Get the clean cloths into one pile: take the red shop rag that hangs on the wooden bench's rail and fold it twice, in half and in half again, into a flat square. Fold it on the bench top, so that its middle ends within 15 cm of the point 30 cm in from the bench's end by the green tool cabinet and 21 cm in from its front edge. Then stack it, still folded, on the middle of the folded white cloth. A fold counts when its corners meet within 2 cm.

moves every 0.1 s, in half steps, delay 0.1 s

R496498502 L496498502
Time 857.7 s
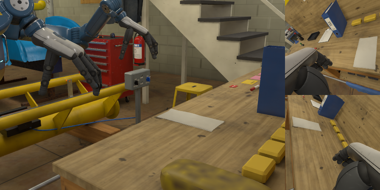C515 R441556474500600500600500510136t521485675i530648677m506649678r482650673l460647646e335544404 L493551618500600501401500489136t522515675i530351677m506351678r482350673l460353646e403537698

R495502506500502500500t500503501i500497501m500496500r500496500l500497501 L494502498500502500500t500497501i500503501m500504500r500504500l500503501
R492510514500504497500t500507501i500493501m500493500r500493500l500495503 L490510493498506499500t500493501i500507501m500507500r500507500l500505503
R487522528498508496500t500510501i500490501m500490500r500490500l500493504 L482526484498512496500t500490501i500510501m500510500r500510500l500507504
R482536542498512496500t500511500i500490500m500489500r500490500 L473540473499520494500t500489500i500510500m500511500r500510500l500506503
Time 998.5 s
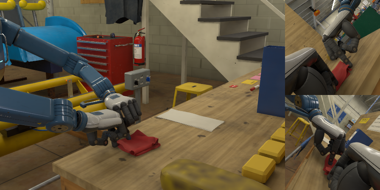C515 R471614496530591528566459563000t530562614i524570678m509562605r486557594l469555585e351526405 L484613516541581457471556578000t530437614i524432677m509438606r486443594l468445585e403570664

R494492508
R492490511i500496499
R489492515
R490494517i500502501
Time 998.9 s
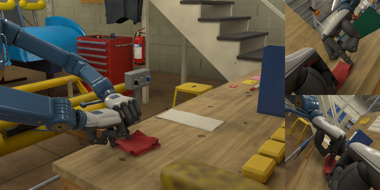C515 R470614497530591528566459563000t530562614i525566676m509562605r486557594l469555585e351525405 L484613516541581457471556578000t530437614i524432677m509438606r486443594l468445585e403570664

R491494516
R496494519 Li500498500
R502496524
R507496525
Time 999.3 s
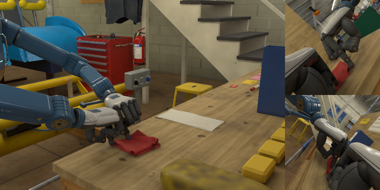C515 R469613500530591528566459563000t530562614i525566676m509562605r486557594l469555585e352524405 L484613516541581457471556578000t530437614i524432677m509438606r486443594l468445585e403570664

R511496523e530494509 Li499495501
R512496518e532492511
R512494518e533490512 Li499494501
R507498515e526494509 Li499494502
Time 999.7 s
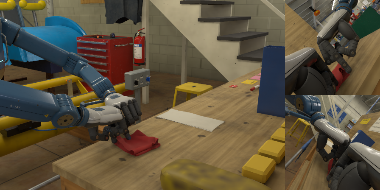C515 R472613504530591528566459563000t530562614i525566676m509562605r486557594l469555585e357522406 L484613516541581457471556578000t530438614i525433676m509438606r486443594l468445585e403570664

R501502508e515502506 Li499493502
R499504504e509508504 Li499494501
R496504505i499502501e505514504
R496504505e503514502
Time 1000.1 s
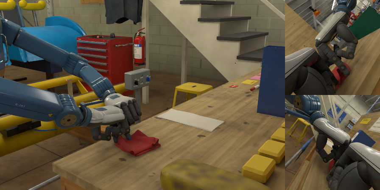C515 R473614505530591528566459563000t530562614i525566676m509562605r486557594l469555585e360521407 L484613516541581457471556578000t530437614i524430677m509438606r486443594l468445585e403570664

Ri499503501e509506504 Li499495501
R496504505i500501500 Li499494501
hold
Li499494501
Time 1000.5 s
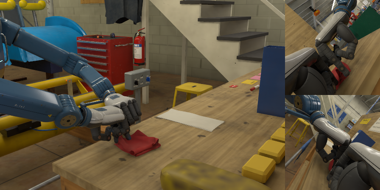C515 R473614505530591528566459563000t530562614i524568677m509562605r486557594l469555585e360521407 L484613516541581457471556578000t530437614i524430677m509438606r486443594l468445585e403570664

Ri500499500 Li499493501
Ri500500501
Ri499502501 L499492504
Ri500501500 L501480506i499494501
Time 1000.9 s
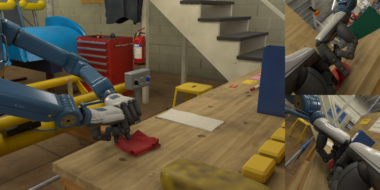C515 R473614505530591528566459563000t530562614i524568677m509562605r486557594l469555585e360521407 L484613516541581457471556578000t530437614i524430677m509438606r486443594l468445585e403570664

L505478514
Ri500499500 L512486524i500500501
Ri500499500 L514500525i500501500
Ri499501500 L507508515i500501500
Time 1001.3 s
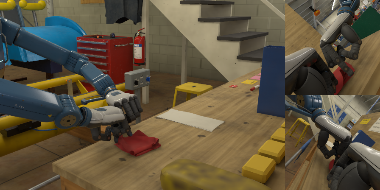C515 R473614505530591529566459563000t530562614i524568677m509562605r486557594l469555585e360521407 L486610519541581458471556578000t530437614i524430677m509438606r486443594l468445585e404567667

Ri500499500 L499512504i500502499
Ri500501500 L497514500
L499510502
L504504505i500501500
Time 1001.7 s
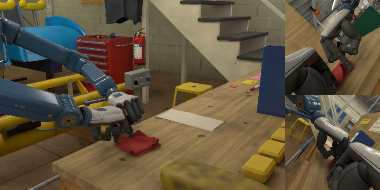C515 R473614505530591528566459563000t530562614i525567677m509562605r486557594l469555585e360521407 L487613520541581457471556578000t530437614i524432677m509438606r486443594l468445585e404567667

L506502509i500501500
Ri500498499 L507502507
L507502507
Ri500496499 L506502509
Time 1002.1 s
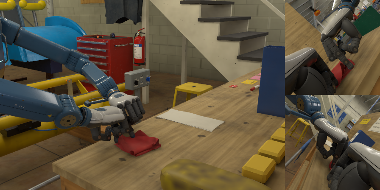C515 R473614505530591528566458563000t530562614i524568677m509562605r486557594l469555585e360521407 L488613521541581457471556577000t530437614i524431677m509438606r486443594l468445585e404566667

Ri501494498 L506502509
L506500509
L504500508
Ri501492497
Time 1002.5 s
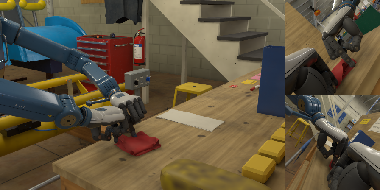C515 R473614505530591529566458563000t530562614i525567676m509562605r486557594l469555585e360522407 L489613522541581457471556578000t530437614i524431677m509438606r486443594l468445585e405564668

Ri501494498 Li500502499
Ri501494497
Ri501493497
hold
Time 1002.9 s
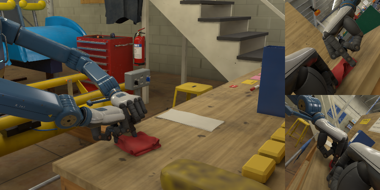C515 R474614505530591529566458563000t530562614i525566676m509562605r486557594l469555585e360521407 L490613523541581457471556578000t530437614i524431677m509438606r486443594l468445585e405564668

Li501503499
Ri502491496 L499500504
L503502507i501504499
Ri502488495 L506502509
Ri502488495 L507502510i500503499
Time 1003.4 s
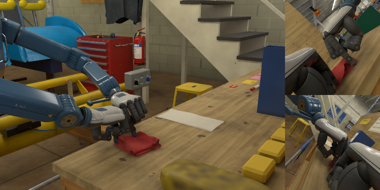C515 R474614505530591529566458563000t530562614i525564675m509562605r486557594l469555585e360522407 L490613523541581457471556578000t530437614i525432677m509438606r486443594l468445585e405564668

Ri502487495 L507502510
Ri502489495 L506502512i500501499
Ri501492496
Ri501494497 L501502506
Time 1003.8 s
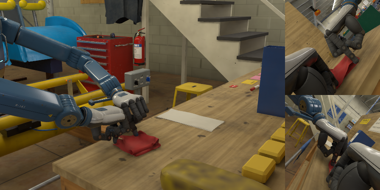C515 R474614505530591529566458563000t530562614i526561674m509562605r486557594l469555585e360521408 L492613524541581457471556578000t530438614i525434676m509438606r486443594l468445585e406562669

Ri501496498 Li499499500
hold
Ri501496498 Li499498500
R495500504
R493494503 Li499497501
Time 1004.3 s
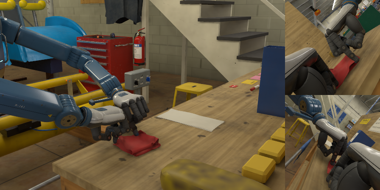C515 R474614505530591529566458563000t530562614i526562674m509562605r486557594l469555585e360521407 L492613525541581457471556578000t529438614i525435676m509438606r486443594l468445585e406561669

R491488499
R487484491i501494497 Li499496501
R489480477i498506503 L499496502
R496476460i498510504 L499484502i499496501
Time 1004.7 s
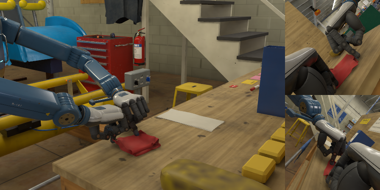C515 R472612503530591528566459563000t530562614i527557672m509562605r486557594l469555585e357521406 L492613525541581457471556578000t530438614i525434676m509438606r486443594l468445585e406561669

R506474455i498509504 L495472496501500506500
R514480456 L489458487503498517500i499497501
R514486471 L484460481505496528500
R508492486 L482478480507496532500i500498501
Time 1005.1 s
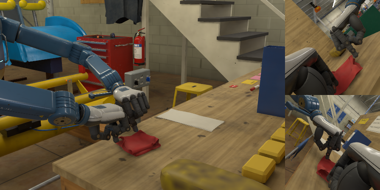C515 R474608493530591528566459563000t530562614i525566676m509562605r486557594l469555585e351523404 L491607523534584458465553578000t530438614i525434676m509438606r486443594l468445585e409555669

R501496498 L488492486506496526500
L492496494
hold
hold
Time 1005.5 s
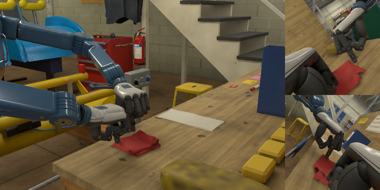C515 R475608492530591528566459563000t530562614i525567676m509562605r486557594l469555585e351523404 L488606520522590461456544578000t530437614i525432677m509438606r486443594l468445585e414542664

hold
hold
hold
R498498499
L494496501
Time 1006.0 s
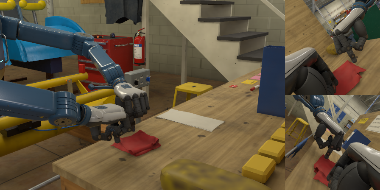C515 R475608492530591528566459563000t530562614i525567676m509562605r486557594l469555585e350523404 L488606521522590461456545578000t530437614i525432677m509438606r486443594l468445585e414542665

hold
hold
hold
R489500505495502504500 L510506500e511470474
R481504509493504507500 L523516499e516454464
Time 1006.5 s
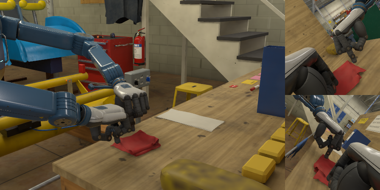C515 R475608491530591528566459563000t530562614i525567676m509562605r486557594l469555585e350523404 L488606520522590461456545578000t530437614i525432677m509438606r486443594l468445585e414542665

R479506509493506507500 L526514499500500500500e516460457
R474510509494504505500 L514516501e509482467
R473508510 L502514501e504498478
R480512508 L495518504e502510484
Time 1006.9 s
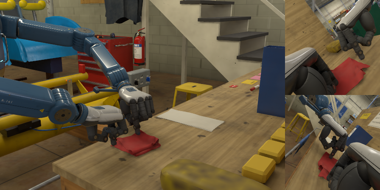C515 R471610492526594523570465562000t530562614i525567677m509562605r486557594l469555585e350520404 L493610520522590461456544578000t530437614i525432677m509438606r486443594l468445585e417535659

R491510506500500500500 L496514502e501508486
R495512506 L496508502
R497510508 L494502501
R500506510
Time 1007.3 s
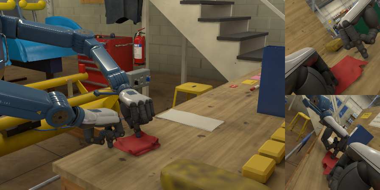C515 R469613493526594523570465562000t530562614i525567677m509562605r486557594l469555585e350521404 L494613520522590461456544578000t530437614i525432677m509438606r486443594l468445585e416537658

R505500511
R506500512i500502501
R506500512
R506500512i499503501 Li499501500
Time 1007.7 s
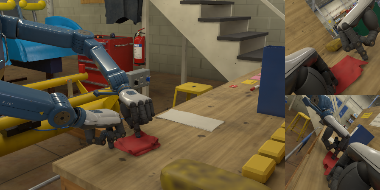C515 R470614494526594523570465562000t530562614i525566676m509562605r486557594l469555585e352521405 L494613520522590461456544578000t530437614i525432677m509438606r486443594l468445585e416538659

R506500512
R506500512i499503501
R506500512
Ri500502501
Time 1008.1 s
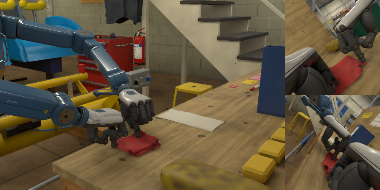C515 R472614496526594523570465562000t530562614i524568677m509562605r486557594l469555585e354521405 L494613520522590461456544578000t530437614i525433677m509438606r486443594l468445585e416538659

R498500506 Li499499500
hold
hold
R500496507i499502501 Li499497501
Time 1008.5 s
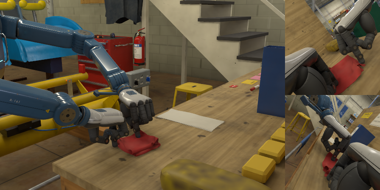C515 R472614497526594523570465562000t530562614i525568677m509562605r486557594l469555585e355521406 L494613520522590461456544578000t530437614i525433676m509438606r486443594l468445585e416538659

R501494508
R501490508
R500486507i500499500
R498484506
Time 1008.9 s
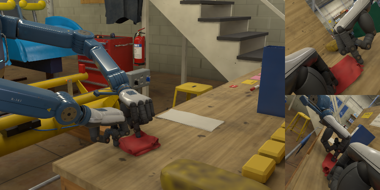C515 R473613497526594523570466562000t530562614i524570677m509562605r486557594l469555585e356521406 L494613520522590461456544578000t530437614i524432677m509438606r486443594l468445585e416538659

R499486504
R499490504
L496502502
hold
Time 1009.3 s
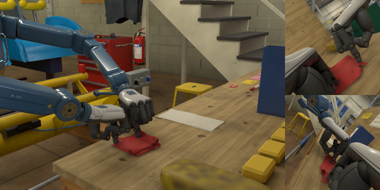C515 R473611498526594523570465562000t530562614i525567677m509562605r486557594l469555585e355521406 L493613520522590461456544578000t530437614i524432677m509438606r486443594l468445585e416538659

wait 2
Li499500500
R496496505
hold
R496496505
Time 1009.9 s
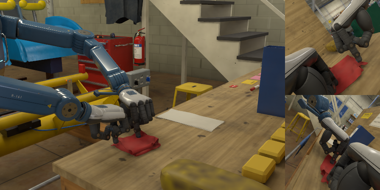C515 R473611498526594523570465562000t530562614i525567677m509562605r486557594l469555585e355521406 L494613520522590461456544578000t530437614i524432677m509438606r486443594l468445585e416538659

hold
hold
R505486514
R512476524
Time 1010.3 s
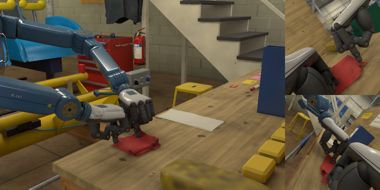C515 R473611498526594523570466562000t530562614i525567676m509562605r486557594l469555585e355521406 L494613520522590461456544578000t530437614i524432677m509438606r486443594l468445585e416538659

R519482531
R524496532
R515514521
R501522508
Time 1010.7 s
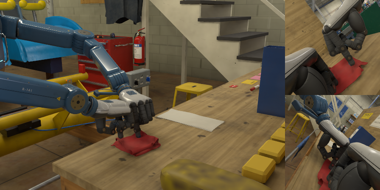C515 R478609504526594523570466562000t530562614i525567676m509562605r486557594l469555585e360521408 L494613520522590461456544578000t530437614i524431677m509438606r486443594l468445585e416538659

R490518497 Li500501500
R486506492
R484500491
R483500493
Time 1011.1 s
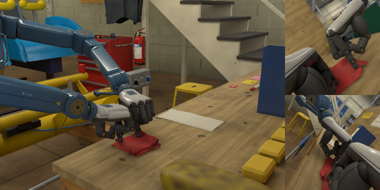C515 R477612502526594523570465562000t530562614i525567676m509562605r486557594l469555585e361522408 L494613520522590461456544578000t530437614i524432677m509438606r486443594l468445585e416538659

R485502494
R485502494
R486500492
R486500492
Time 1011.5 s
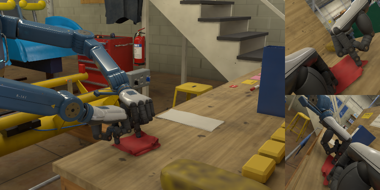C515 R474613500526594523570465562000t530562614i525567677m509562605r486557594l469555585e358522407 L494613520522590461456544578000t530437614i524431677m509438606r486443594l468445585e416538659

R490500497
hold
hold
R498502506i500498499 Li500502499
R500504507 L496500502
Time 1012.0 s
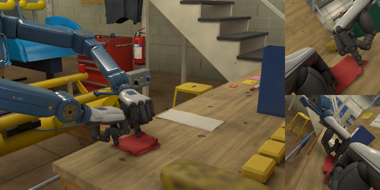C515 R473613499526594523570465562000t530562614i524569677m509562605r486557594l469555585e356522406 L494613520522590461456545578000t530437614i524431677m509438606r486443594l468445585e416538659

L499500504
R496504505i500501501 L503500507i500502499
L504500508i500503499
L503500507i500501500
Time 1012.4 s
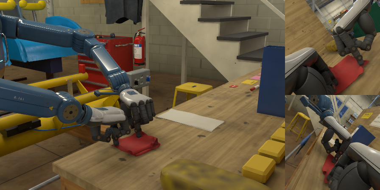C515 R473614499526594523570465562000t530562614i525567677m509562605r486557594l469555585e357522406 L494613520522590461456544578000t530437614i525433676m509438606r486443594l468445585e417536658

L503500507i500501500
R496502505i500498500 L504498505
R495494506 L500484503i500501499
R494486508 L491474499
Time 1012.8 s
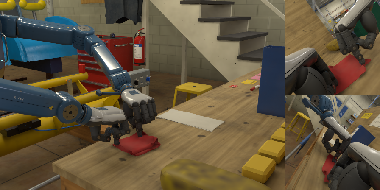C515 R473613499526594523570465562000t530562614i524570677m509562605r486557594l469555585e357522406 L496613521522590461456545578000t530437614i525434676m509438606r486443594l468445585e418531656

R489486519 L468478487i500499500
R485492531 L454490479i499498501
R494502535i500502501 L468498487i500498501
R508506530 L486502495i500499501
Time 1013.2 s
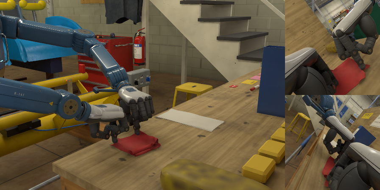C515 R472612502526594523570466562000t530562614i525566676m509562605r486557594l469555585e356522406 L492609519522590462456544578000t530437614i525433676m509438606r486443594l468445585e416539660

R509510519
R503512507
R498506503
hold
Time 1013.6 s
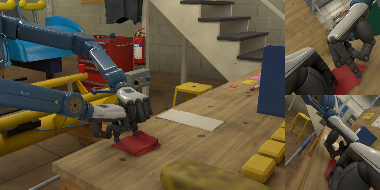C515 R474614506526594523570465562000t530562614i525567676m509562605r486557594l469555585e360524408 L491610518522590462456544578000t530437614i525432677m509438606r486443594l468445585e415541660

Ri499501500
Ri499501500
Ri499502501
Ri499501501
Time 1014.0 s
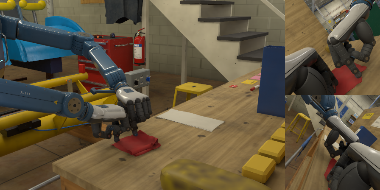C515 R473614506526594523570465562000t530562614i525567676m509562605r486557594l469555585e360524408 L491610518522590462456544578000t530437614i525432677m509438606r486443594l468445585e415541660

L485500511
Ri499502501 L467502528
R496502502 L467508533
R497492500i499503501 L479512519
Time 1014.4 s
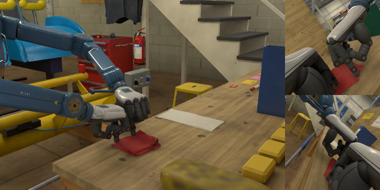C515 R473614506526594523570465562000t530562614i525567676m509562605r486557594l469555585e360524408 L488610521522590462456544578000t530437614i525432677m509438606r486443594l468445585e414544664

R497488500 L489516505
R497490500 L493516500
Ri500499500 L496512502
Ri500498499 L500508507
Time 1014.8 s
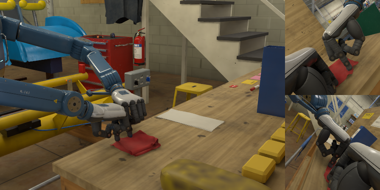C515 R473612506526594523570466562000t530562614i524570677m509562605r486557594l469555585e359524407 L486613523522589461456545578000t530437614i525432677m509438606r486443594l468445585e412548667

L504508508
L509508509
Ri500499500 L509506509
Ri500500501 L506506509
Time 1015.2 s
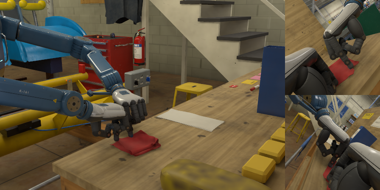C515 R473612506526594523570465562000t530562614i524568676m509562605r486557594l469555585e359523407 L486614524522589461456545578000t530437614i525431677m509438606r486443594l468445585e412547667

R498500503e510492503 L504506508
R499504502e514496505
R500506503 Li500502499
R498510503
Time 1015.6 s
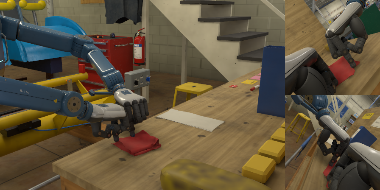C515 R473613505526594523570465562000t530562614i525566676m509562605r486557594l469555585e360523408 L488614524522589461456545578000t530437614i525431677m509438606r486443594l468445585e413545667

R498506503 L494506501
Ri499503501 L490506497i500503499
R496506502 L485506494i500504499
Ri499504501 L481506492
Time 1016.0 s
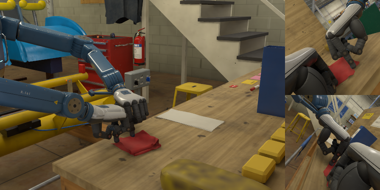C515 R474614506526594523570465562000t530562614i525566676m509562605r486557594l469555585e360523408 L487614524522589461456545578000t530437614i524431677m509438606r486443594l468445585e413546667

L483506490
L484506491
Ri499505502 L483508490
L483508490
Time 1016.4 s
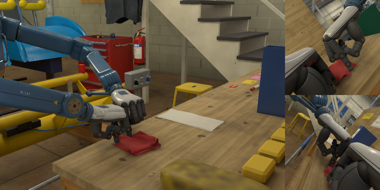C515 R474614506526594523570465562000t530562614i525566676m509562605r486557594l469555585e360523408 L485613522522589461456545578000t530437614i524433677m509438606r486443594l468445585e412550666

L481506492
R498506503 L483506490
L486508492
Li500501499
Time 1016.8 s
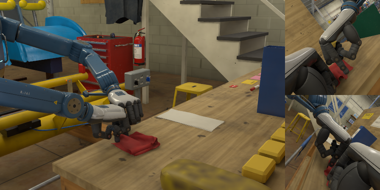C515 R474614505526594523570465562000t530562614i524569677m509562605r486557594l469555585e360523408 L482613520522589461456545578000t530437614i525433677m509438606r486443594l468445585e411553666

hold
Ri500501501
Li499499500
hold
